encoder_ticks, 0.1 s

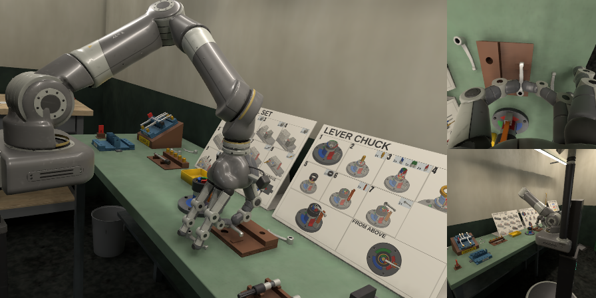R joints -2 53 -74 119 46 73 63, 348 -381 40, 8 -1 -100, -98 16 -8, 1, tips 0 -14 158, 30 106 171, 0 10 160, -30 108 170. Torso joints 780. Base. Camera -191 -857 390, 69 68 -24, 72 -69 12
2023,2653,1206,3398,2572,2875,2765,1,0,-14,158,30,106,171,0,10,160,-30,108,170,780,0,0,2048

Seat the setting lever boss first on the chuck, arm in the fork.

2023,2650,1202,3395,2564,2879,2767,0,0,-10,156,30,98,175,0,3,157,-30,105,172,780,0,0,2048
